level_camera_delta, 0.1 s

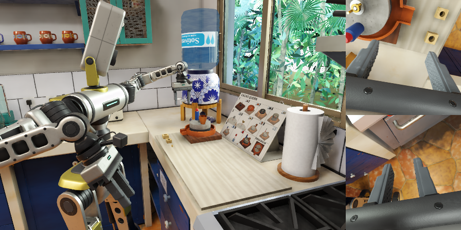R -123 335 483, 50 87 -3, -5 0 -100, 31. L 47 292 1346, 0 100 0, -95 0 -30, 70. Base. Camera 531, -1 27 96, 100 4 0

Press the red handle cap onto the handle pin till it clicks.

L476502485500500500500 B500500500
